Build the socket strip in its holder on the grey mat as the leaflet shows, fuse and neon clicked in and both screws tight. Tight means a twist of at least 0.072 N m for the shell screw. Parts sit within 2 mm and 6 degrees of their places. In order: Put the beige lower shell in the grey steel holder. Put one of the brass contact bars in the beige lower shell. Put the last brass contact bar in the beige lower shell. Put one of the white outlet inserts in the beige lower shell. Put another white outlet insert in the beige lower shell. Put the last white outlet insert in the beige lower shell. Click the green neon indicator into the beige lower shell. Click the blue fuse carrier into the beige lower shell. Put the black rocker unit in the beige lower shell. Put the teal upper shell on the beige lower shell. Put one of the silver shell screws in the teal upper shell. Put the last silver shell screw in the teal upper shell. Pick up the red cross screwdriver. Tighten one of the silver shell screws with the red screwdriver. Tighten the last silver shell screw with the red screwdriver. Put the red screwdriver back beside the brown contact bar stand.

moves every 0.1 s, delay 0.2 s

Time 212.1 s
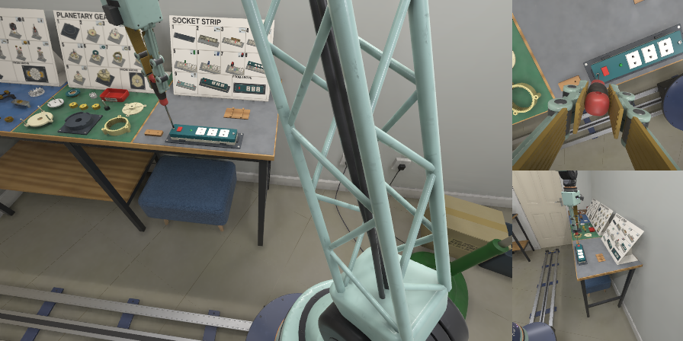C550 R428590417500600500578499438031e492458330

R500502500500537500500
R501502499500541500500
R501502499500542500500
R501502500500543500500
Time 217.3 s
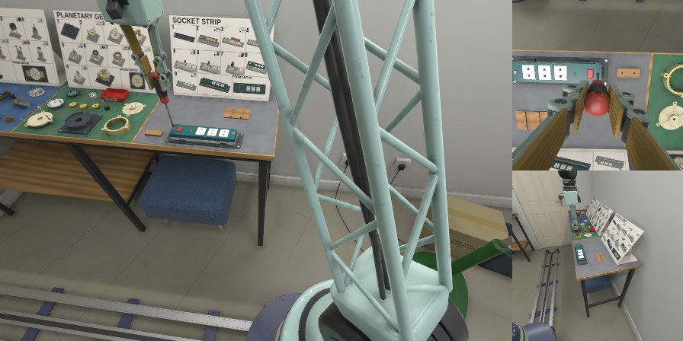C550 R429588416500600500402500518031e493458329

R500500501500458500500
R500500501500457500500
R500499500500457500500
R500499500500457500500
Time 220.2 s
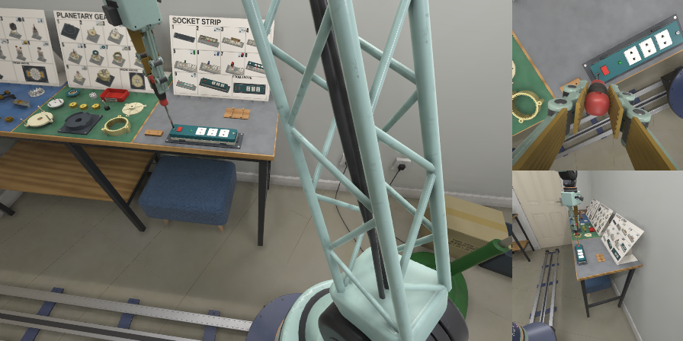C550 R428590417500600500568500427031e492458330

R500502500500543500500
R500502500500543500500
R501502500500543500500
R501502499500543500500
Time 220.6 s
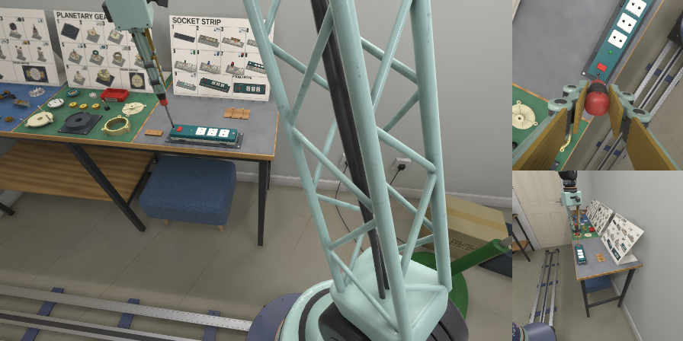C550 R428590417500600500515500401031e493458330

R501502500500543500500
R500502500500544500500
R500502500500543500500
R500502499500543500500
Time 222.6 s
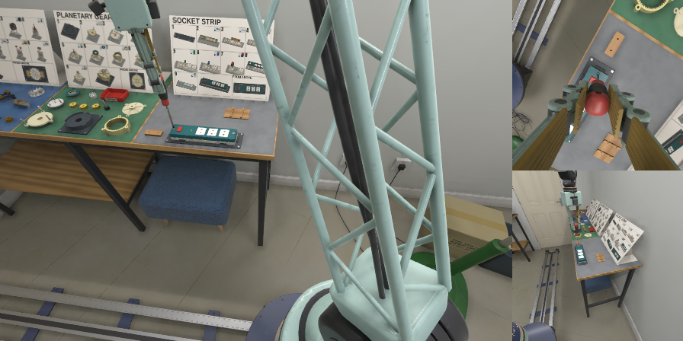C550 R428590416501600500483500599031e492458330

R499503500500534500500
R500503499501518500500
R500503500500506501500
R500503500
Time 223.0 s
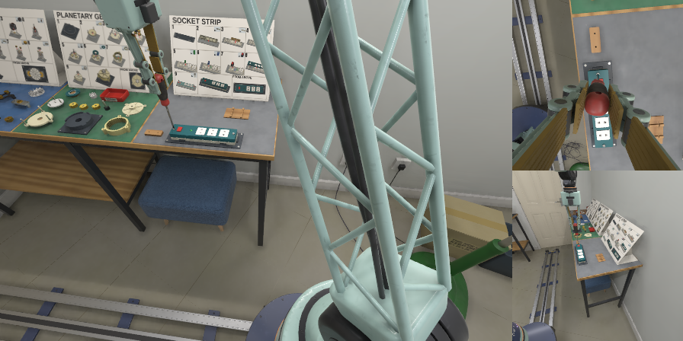C550 R428590416501600500539500592031e492458330

hold
R500502499501499500500
R500501499500496500500
R500497500500495501500
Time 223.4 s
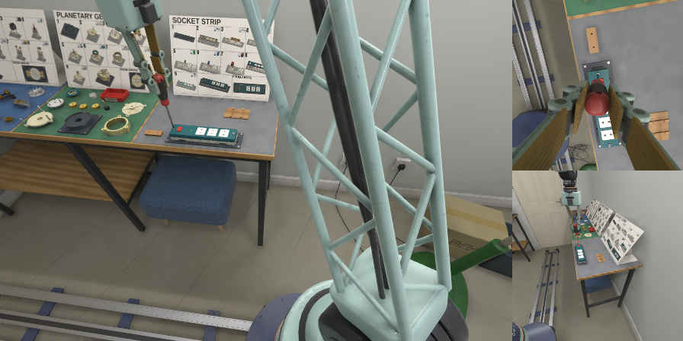C550 R428590416500600500543500590031e493458330

R502492501500496501500
R511490505501498504500
R527493514502498508500
R541498521503497513500
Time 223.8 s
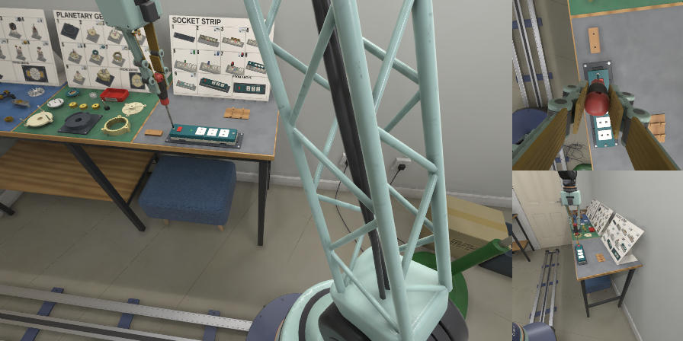C550 R428589416500600500538500593031e493458329

R547501525504497515500
R549504526504497515500
R549506527504497514500
R549508527504497514500
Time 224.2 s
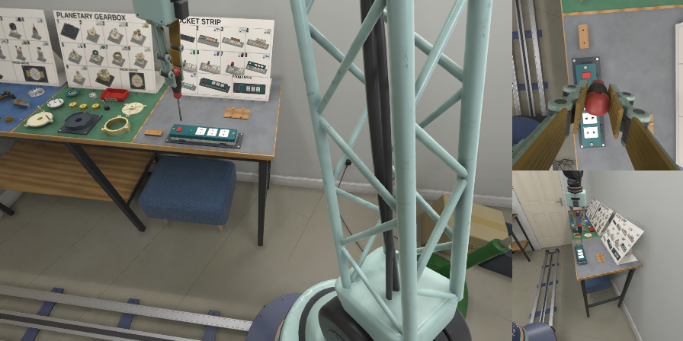C550 R442588423484599504534502594031e507452327

R547509527505498514500
R547511527505498513500
R546514527504497513500
R545516528504497513500
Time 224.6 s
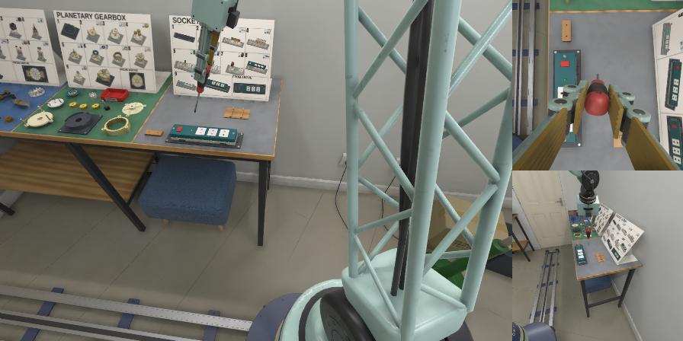C550 R463591434463592508529503596031e523451331

R544518529504497514500
R544518528505497514500
R542521528505497514500
R540523527504498513500
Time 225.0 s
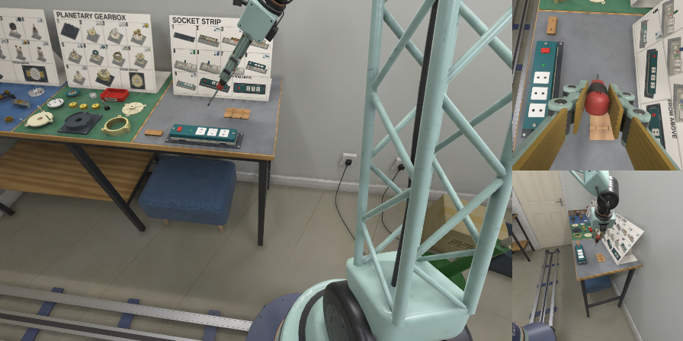C550 R482597445445583511524503597031e537455342

R537526527503498513500
R531526523503498511500
R521523516503499507500
R512518508502500503500
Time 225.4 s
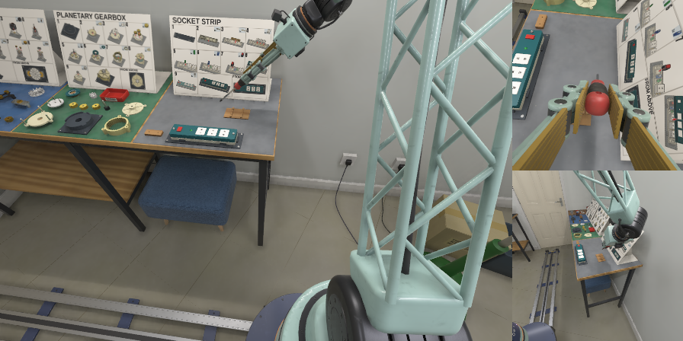C550 R499606456430570513519501598031e552467359

R508516502
R509517499
R513522497
R515528497
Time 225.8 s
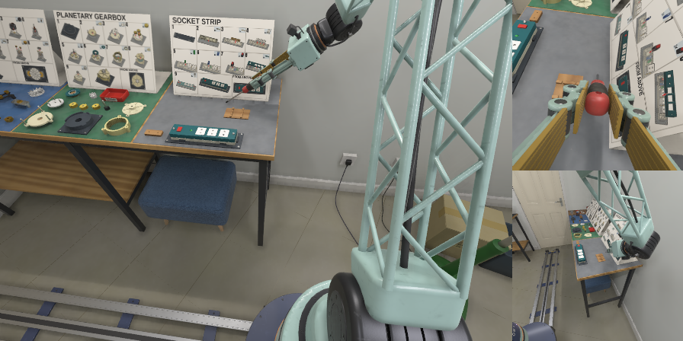C550 R506615461424564513518500598031e559475368

R513530498
R511530498
R508529498
R505524498
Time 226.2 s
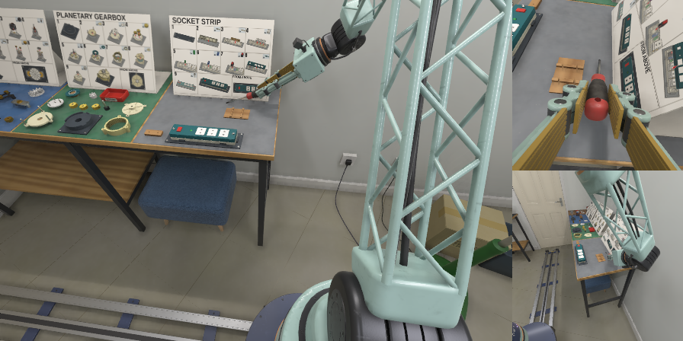C550 R511625460424563514518500598032e563481373

R502518499
R501510500
R500505500
R500502500500500499500
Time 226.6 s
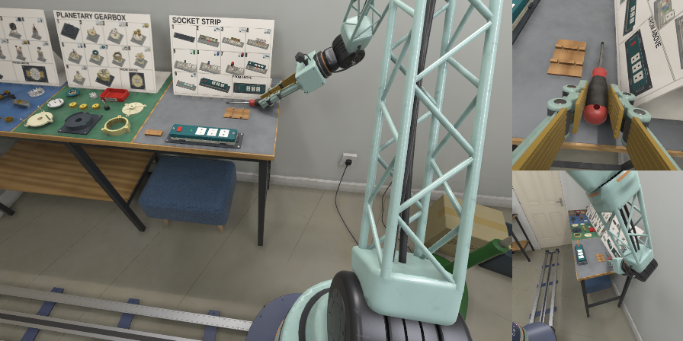C550 R514635459424563514518500598032e566486378

hold
hold
R500502500499500498515
hold
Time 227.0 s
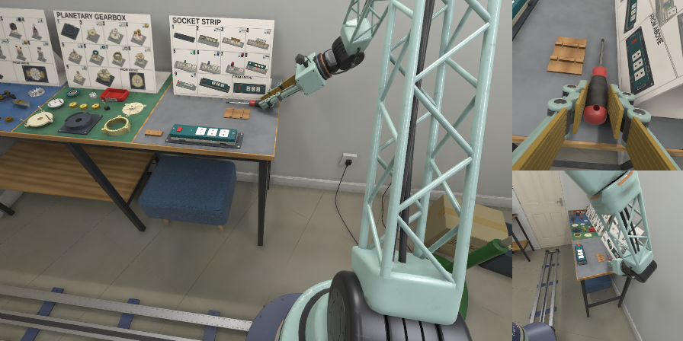C550 R514635459424563514518500598031e566487379

hold
hold
R500494500
R500483500
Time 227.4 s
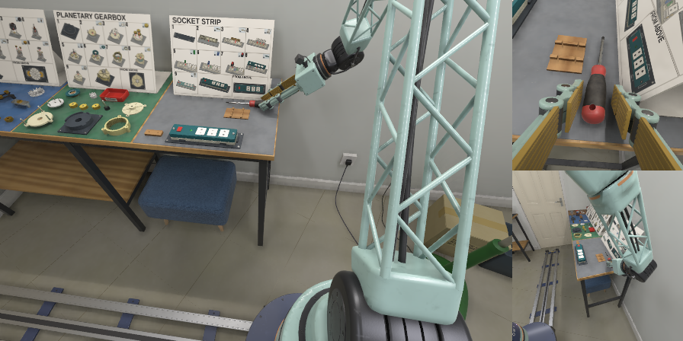C550 R514636459424564514518500598047e566487379

R504471499
R510463498
R517458497
R521455497
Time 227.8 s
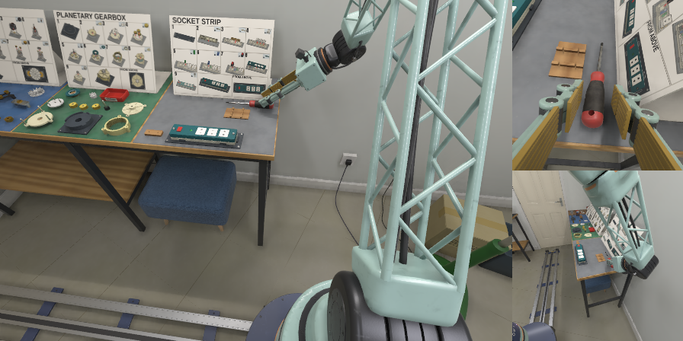C550 R515630459425564514518500598047e566483375

R521458497
R517466498
R511478499
R506491499
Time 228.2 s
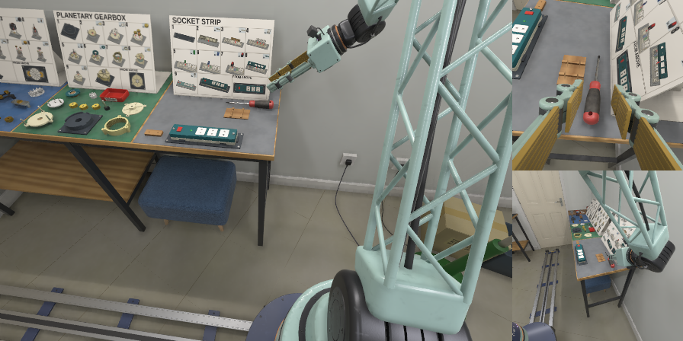C550 R522612458425565514519500598047e568473364

hold
hold
hold
hold
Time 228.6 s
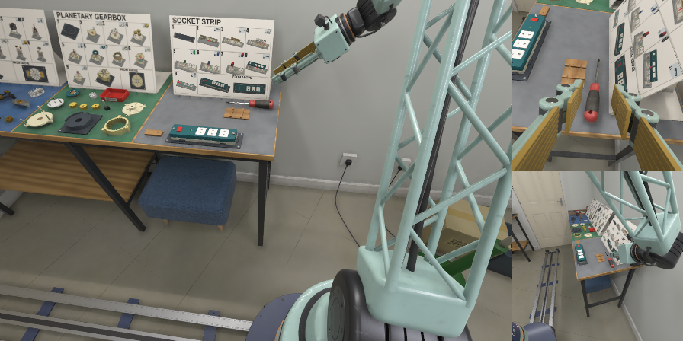C550 R525606457425565514518500598047e569471361

hold
hold
hold
hold
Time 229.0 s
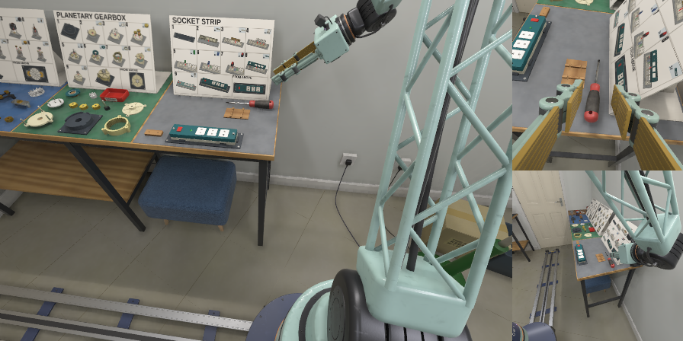C550 R525606457425564514518500598047e569471361

hold
hold
hold
hold
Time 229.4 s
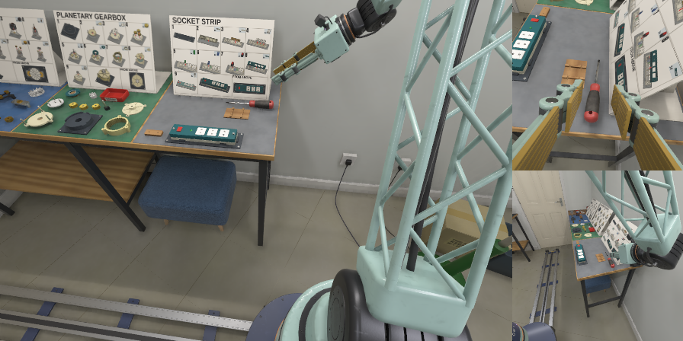C550 R525606457425564514518500598047e569471362

done
